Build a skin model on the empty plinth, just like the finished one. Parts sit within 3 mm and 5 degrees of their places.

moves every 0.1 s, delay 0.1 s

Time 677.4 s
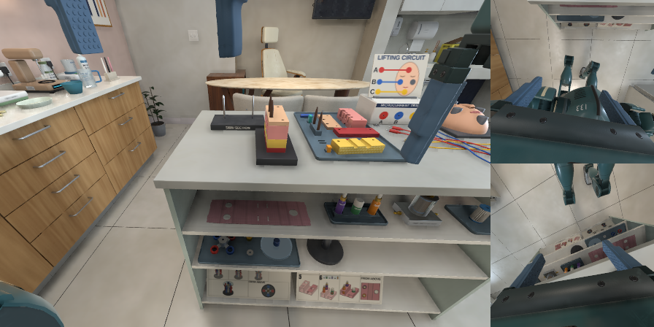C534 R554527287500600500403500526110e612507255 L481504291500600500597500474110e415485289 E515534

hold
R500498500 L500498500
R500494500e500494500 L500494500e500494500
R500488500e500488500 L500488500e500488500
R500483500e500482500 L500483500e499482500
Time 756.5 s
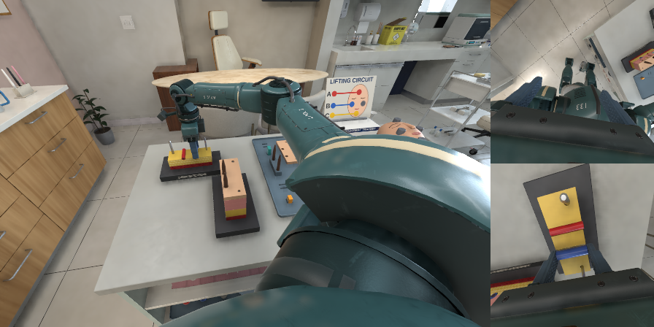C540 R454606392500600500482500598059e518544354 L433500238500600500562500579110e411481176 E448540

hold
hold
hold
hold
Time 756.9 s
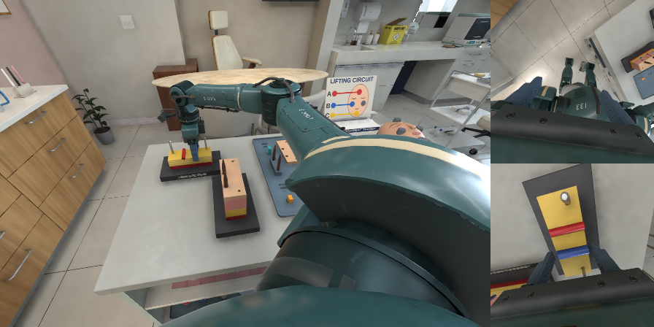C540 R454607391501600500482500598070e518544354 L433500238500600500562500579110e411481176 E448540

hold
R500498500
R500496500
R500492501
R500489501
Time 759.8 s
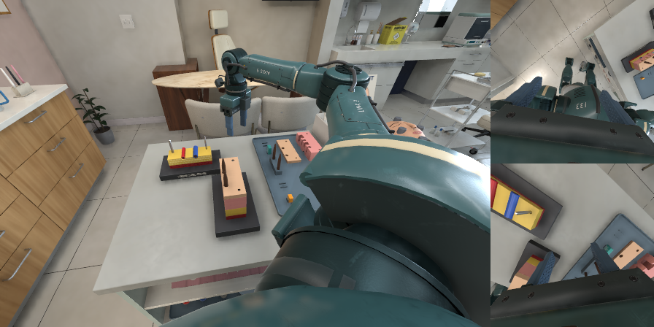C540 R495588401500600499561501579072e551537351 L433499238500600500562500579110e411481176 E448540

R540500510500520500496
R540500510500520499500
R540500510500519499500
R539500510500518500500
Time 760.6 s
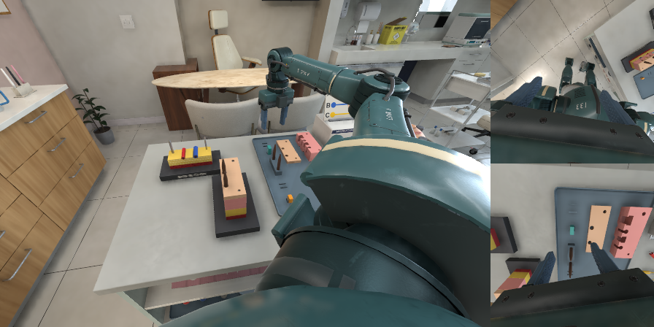C540 R528590409499600499593501537068e566540345 L433500238500600500562500579110e411481176 E448540

R537500508500512499500
R535500508500511499500
R533501508500509500500
R532503507500507500500
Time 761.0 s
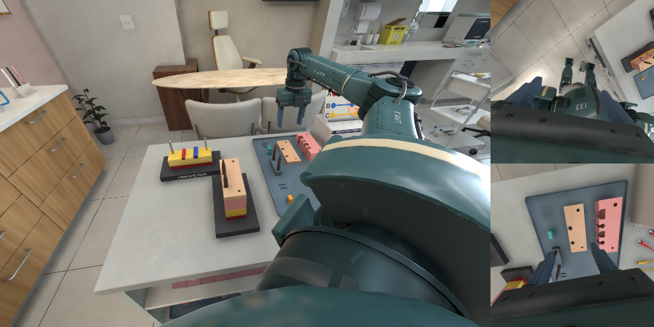C540 R543590412500600499598501521068e570540343 L433500238500600500562500579110e411481176 E448540

R531505506500505500500
R529508505501503500500
R526510505
R524511505
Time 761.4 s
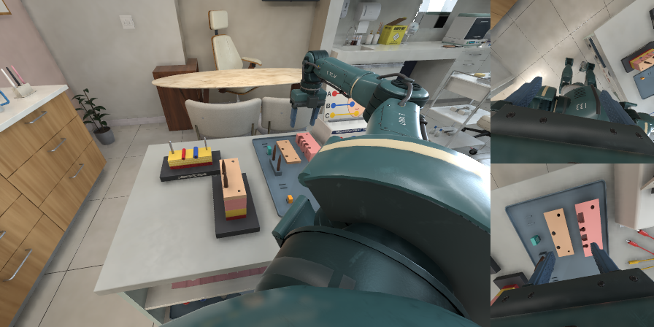C540 R555593415499600500599501516068e572541341 L433500238500600500562500579110e411481176 E448540

R520512504
R518513503
R515513503
R512513503
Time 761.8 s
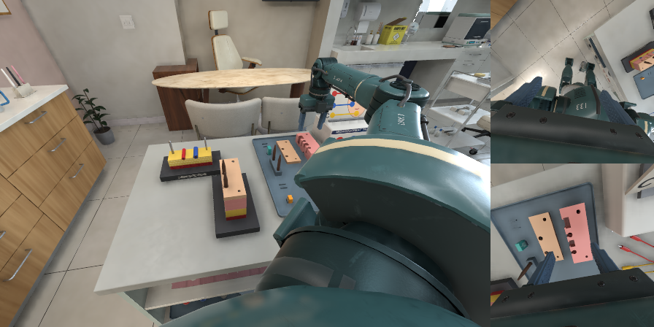C540 R563598416499600500599501516068e572542341 L433500238500600500562500579110e411481176 E448540

R507512502
R504511501
R502510501
R500509500
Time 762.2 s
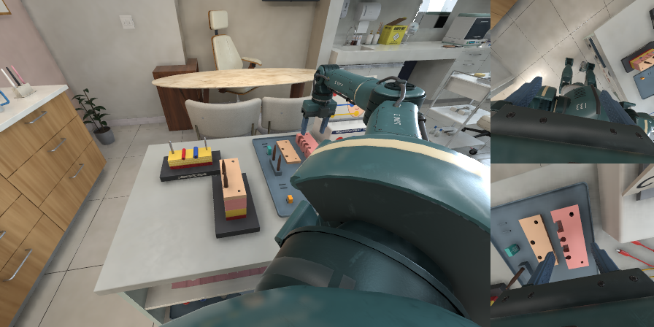C540 R565603417499600500599501516068e571542342 L433500238500600500562500579110e411481176 E448540

R499507500
R500504500
hold
hold
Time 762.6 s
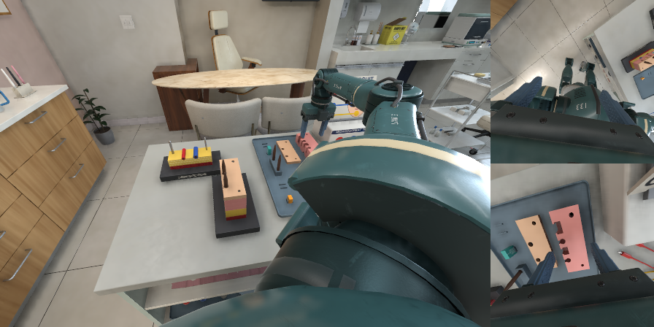C540 R565605417499600500599501516068e571542342 L433500238500600500562500579110e411481176 E448540

hold
R500501500500501500503
R500503500500501500497
R500505500
R500507501
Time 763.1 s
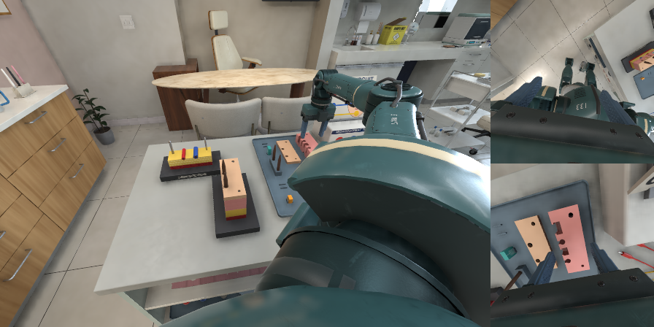C540 R565606417500600500599500516065e571543342 L433500238500600500562500579110e411481176 E448540

R500509501
R501510500
R501511500
R501512500
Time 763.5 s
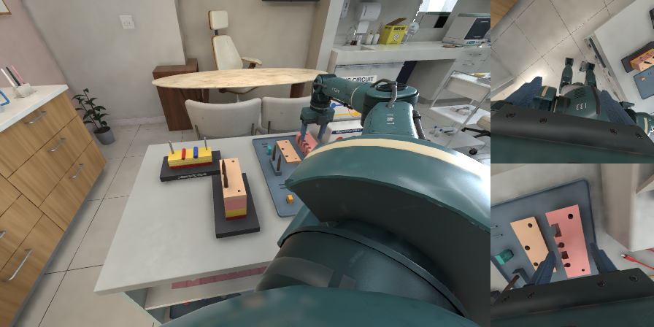C540 R565610417500600500599500516065e570543343 L433500238500600500562500579110e411481176 E448540

R500512500
R500512500
R499511500
R499510500
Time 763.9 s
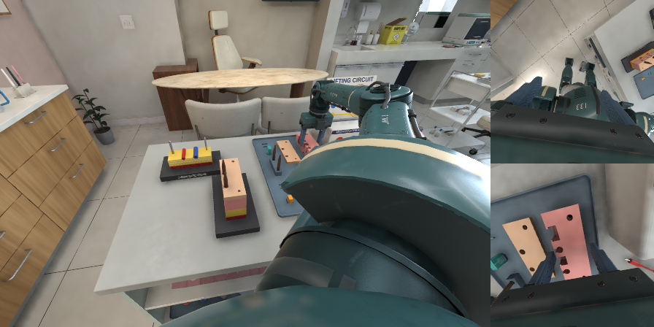C540 R565615417500600500599500516065e569544344 L433500238500600500562500579110e411481176 E448540

R499509500
R500508500
R500506500
R500504500
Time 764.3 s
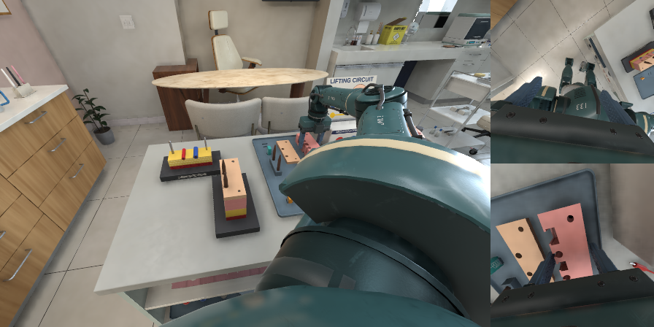C540 R565619417500600500599500516065e568545344 L433500238500600500562500579110e411481176 E448540

hold
hold
R500500500500500500477
hold
hold
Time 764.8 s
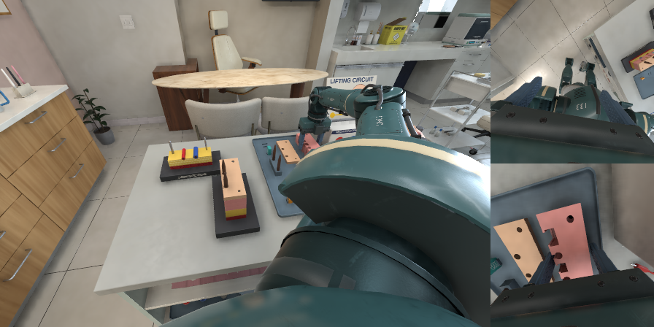C540 R565619417500600500599500516061e567545344 L433500238500600500562500579110e411481176 E448540

hold
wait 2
R500499500
R501497500
R501494500
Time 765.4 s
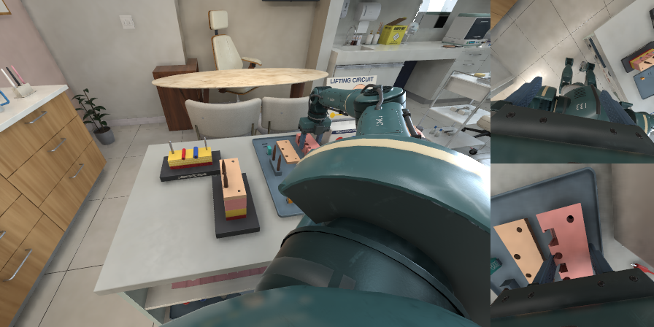C540 R565619417500600500599500516056e568545344 L433500238500600500562500579110e411481176 E448540

R500490500
R500488500
R500486499
R500484499
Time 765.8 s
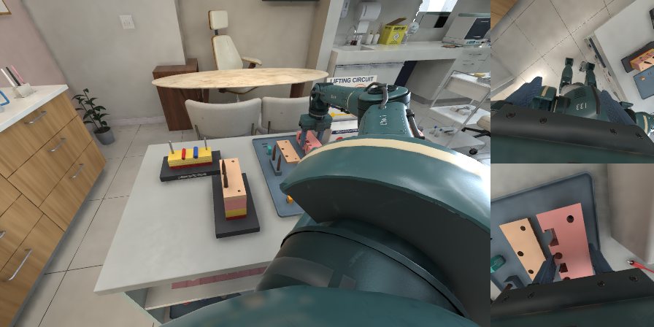C540 R565615417500600500599500516056e569544343 L433500238500600500562500579110e411481176 E448540

R499482500
R500481500
R500480500
R500479499
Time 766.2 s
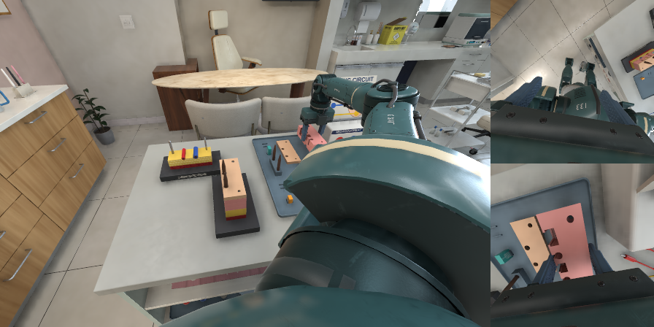C540 R565607417500600500599500516056e571543342 L433500238500600500562500579110e411481176 E448540

R499478500
R498478500
R496479500
R493480499
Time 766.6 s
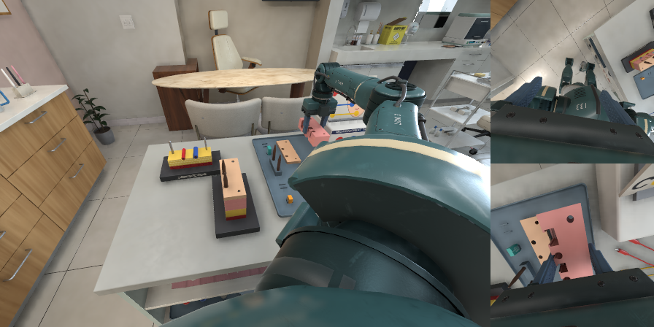C540 R565598417500600500599500516056e571542342 L433500238500600500562500579110e411481176 E448540

R490480498
R488481497
R486482497
R483484496499499500500
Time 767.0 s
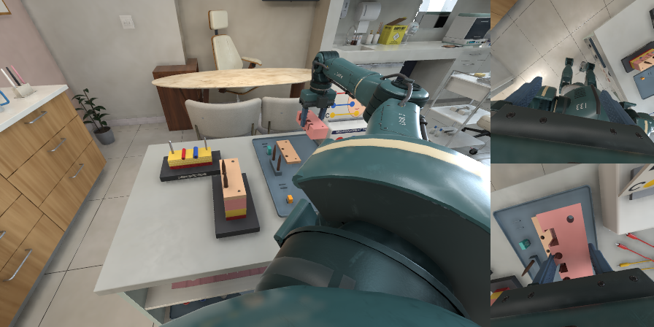C540 R560591416500600500599500516056e572541342 L433500238500600500562500579110e411481176 E448540

R480485495500498500500
R477487495500497500500
R477489495500495500500
R474492494500493500500
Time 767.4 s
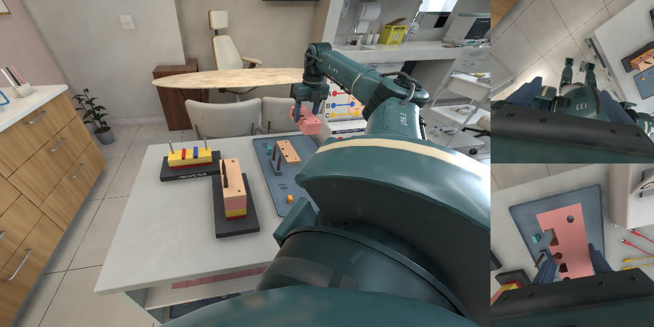C540 R551586414500600500598500520056e571540342 L433500238500600500562500579110e411481176 E448540

R472495494500492500500
R470497494500490500500
R470498494500489500500
R468499493500488500500
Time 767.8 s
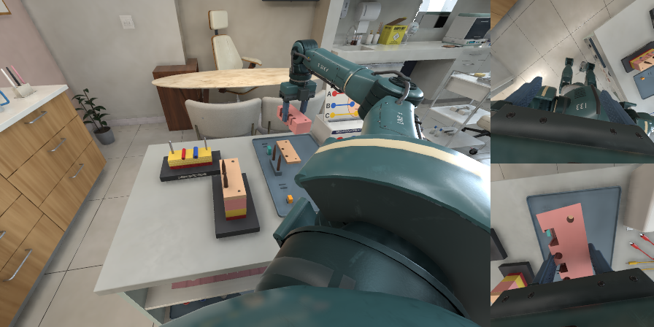C540 R539585412500600500594500533056e569540343 L433500238500600500562500579110e411481176 E448540

R466500491499487500500e492496505
R465500491499486500500
R464499491500485501500
R465499491500484501500
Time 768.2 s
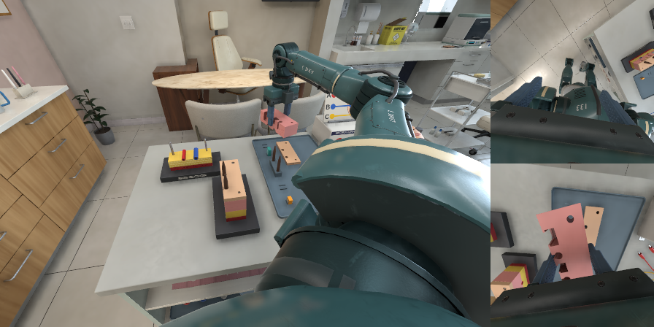C540 R524586408500600499586500552056e565540346 L433501238500600500562500579110e410481176 E448540

R464499490500483500500
R463499490500483500500e485495507
R463499490500483500500 Le502503501
R463498490500482500500e482495507
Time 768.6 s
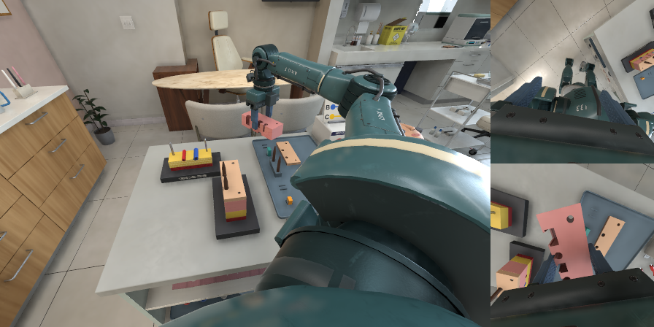C540 R509587404500600499570500571056e559540349 L433501238500600500562500579110e410481176 E448540

R463497490500482500500 Le502504501
R462495491500482501500e479491506
R464501490500482500500
R463497492500482501500
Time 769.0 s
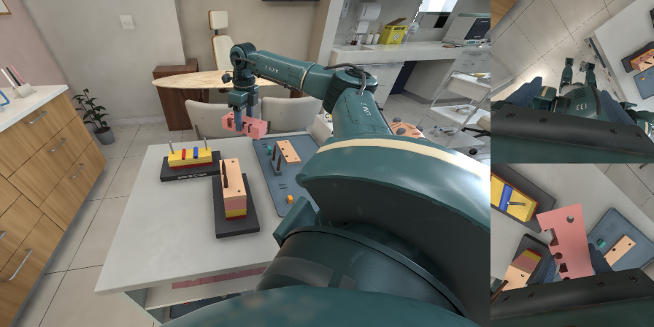C540 R493585400500600499549500587056e550538351 L433501238500600500562500579110e411481176 E448540

R464500491500483500500
R464498492500483500500
R466499491500483500500
R467499492500484500500
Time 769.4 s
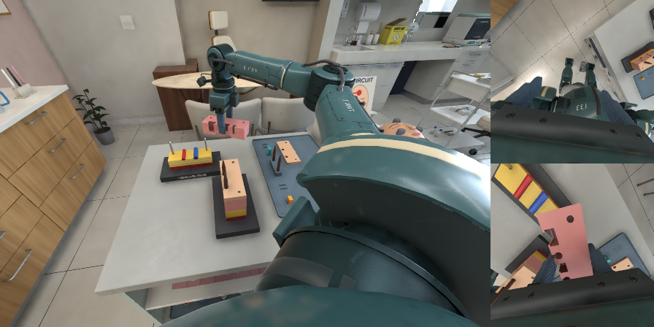C540 R478586397500600499525501597056e539537353 L433501238500600500562500579110e411481176 E448540

R468499493501485500500
R470499493501486500500
R472499493500487500500
R473498493500487501500
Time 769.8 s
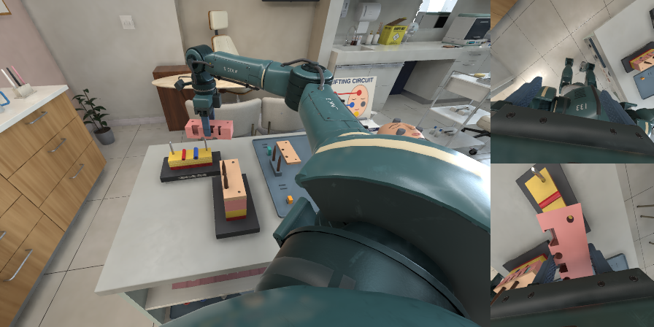C540 R466586394501600500505500600056e529537354 L433501238500600500562500579110e411481176 E448540

R474498493500488501500e479495499
R477499493500490500500
R479499494500491500500
R482500496500493500500
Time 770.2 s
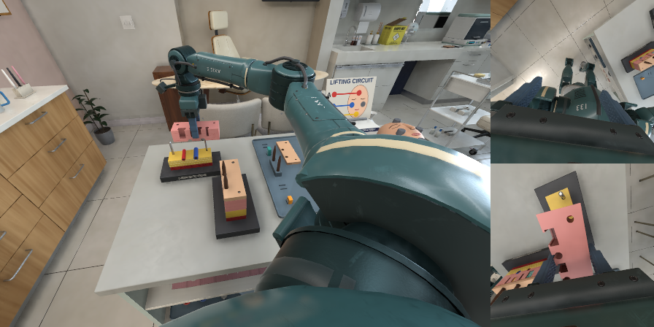C540 R456586391500600499489501599056e520536354 L433501238500600500562500579110e411481176 E448540

R484500497501494500500
R488501497501496500500
R490501498500498500500
R493501499500499500500
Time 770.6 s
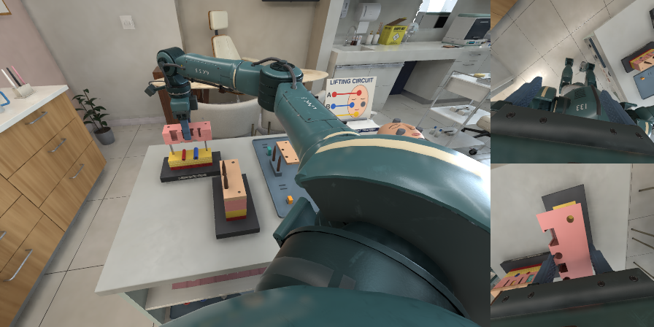C540 R450587390501600500483500599056e515536353 L433501238500600500562500579110e411481176 E448540

R495501499
hold
R500500500
hold
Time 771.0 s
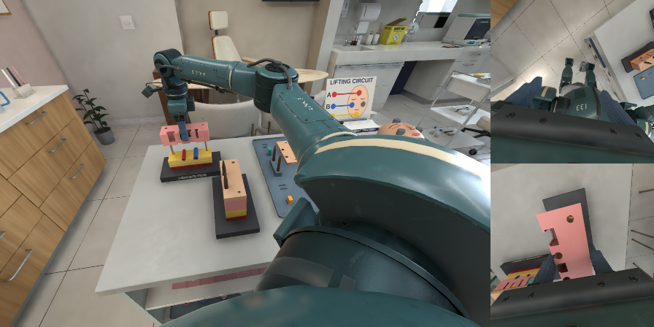C540 R449588390501600500482500598056e514536353 L433501238500600500562500579110e411481176 E448540

hold
R500499500
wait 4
R499499500
hold
R499501499
R500502499
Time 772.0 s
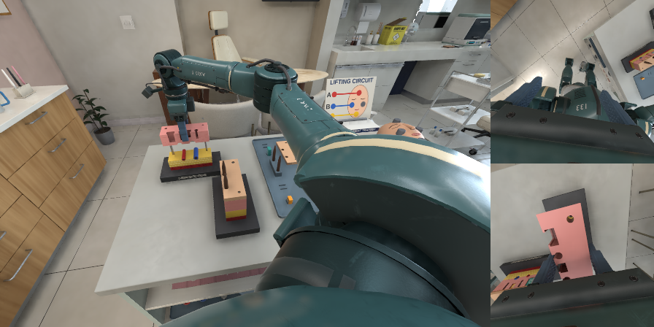C540 R448588390500600500482500598056e513536353 L433501238500600500562500579110e411481176 E448540

R500503500
R500504500
R500504500
R500504500
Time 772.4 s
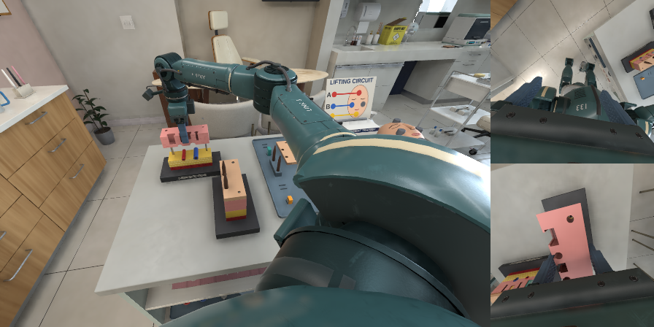C540 R448590390500600500482500598056e513537353 L433501238500600500562500579110e411481176 E448540

R500504500
R500505499
R500505499
R500506500
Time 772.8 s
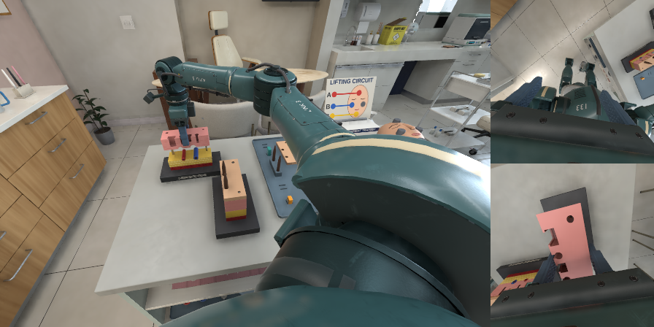C540 R448592390501600500482500598056e514538353 L433501238500600500562500579110e411481176 E448540

R500506500
R500506500
R501506500
R501506500
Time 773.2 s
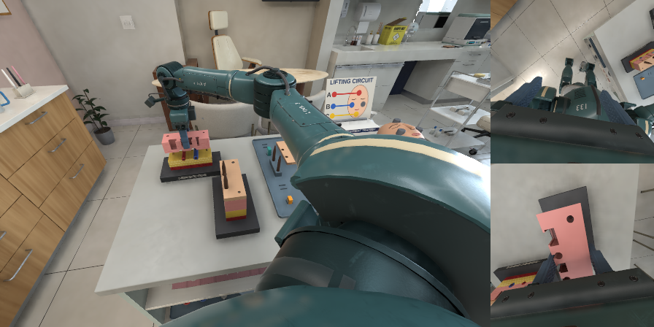C540 R448596390500600500482500598056e514540353 L433501238500600500562500579110e411481176 E448540

R500506500
R500506500
R500506500
R500506500
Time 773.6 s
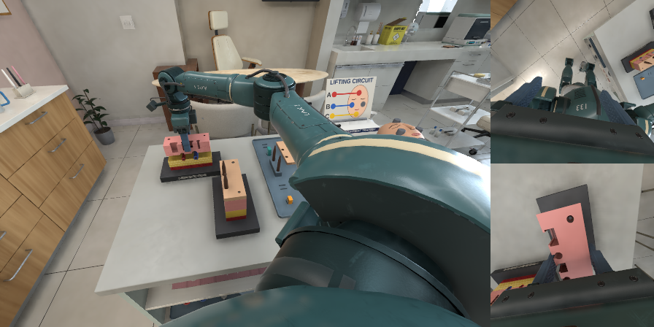C540 R449599390500600500482500598056e514541353 L433501238500600500562500579110e411481176 E448540

R500506499
R500505499
R500505499
R500505500
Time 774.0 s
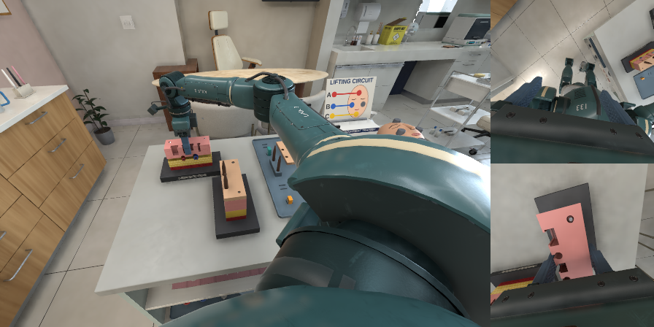C540 R448602390501600500482500598056e513542353 L433501238500600500562500579110e411481176 E448540

R500504500
R500503500
R500502500
hold
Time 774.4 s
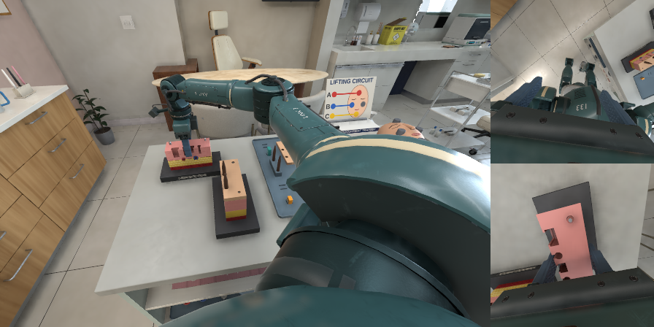C540 R448603390500600500482500598056e513543353 L433501238500600500562500579110e411481176 E448540

R500500500
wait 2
R500501500500500500514
R500501500500500500512
hold
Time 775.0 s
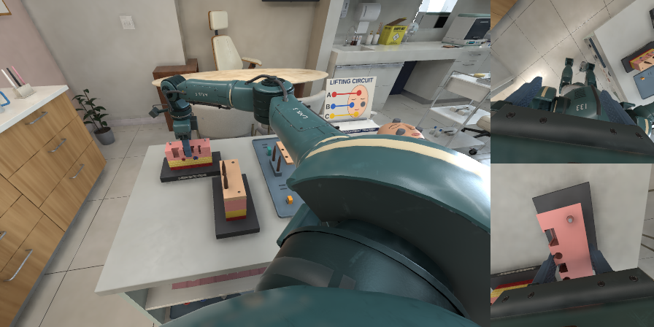C540 R448604390500600500482500598063e513543353 L433501238500600500562500579110e411481176 E448540

R500500500
hold
hold
R500498500
R500496500
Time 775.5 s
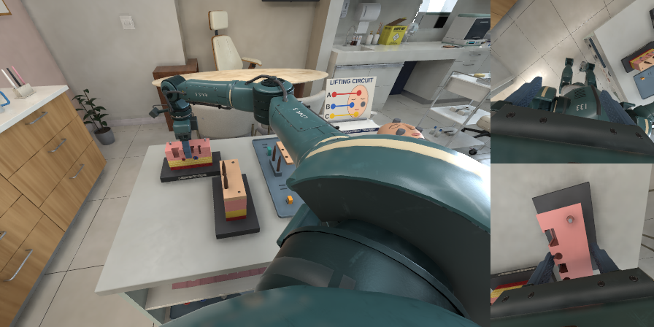C540 R448603390500600500482500598068e513543353 L433501238500600500562500579110e411481176 E448540

R500493500
R500490500
R500487499
R500486499
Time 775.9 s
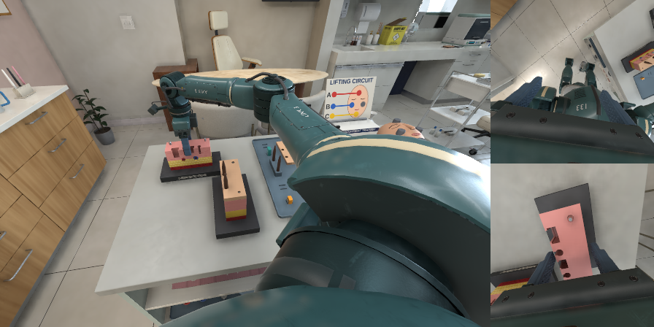C540 R448600390500600500482500598068e514542353 L433501238500600500562500579110e411481176 E448540

R500486500
R501486500
R501487501500501500500
R503489501500502500500
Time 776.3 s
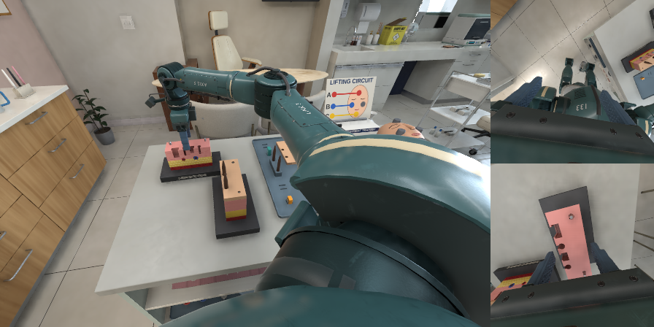C540 R449594390500600500483500598068e514539353 L433501238500600500562500579110e411481176 E448540

R506492502500504500500
R509494503500505500495
R512497504500507499500
R515500504500509499493
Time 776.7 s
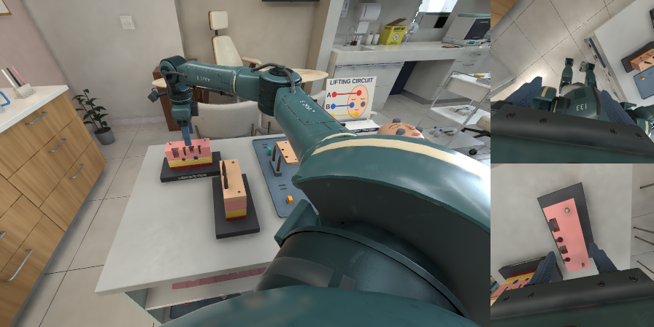C540 R452591391500600500490500599063e517538353 L433501238500600500562500579110e411481176 E448540

R518501505500511500500
R520501506500512500495
R522500506500513500500
R524500506500515500495
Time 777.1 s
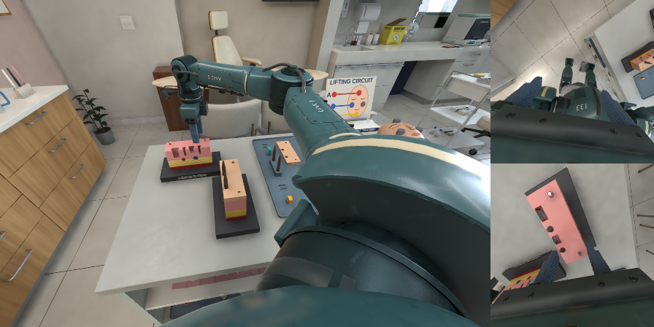C540 R460591394500600500507500600053e524538354 L433501238500600500562500579110e411481176 E448540

R525499507500516500500
R526499508499516500495
R528499509499517500500
R530500509500518500495
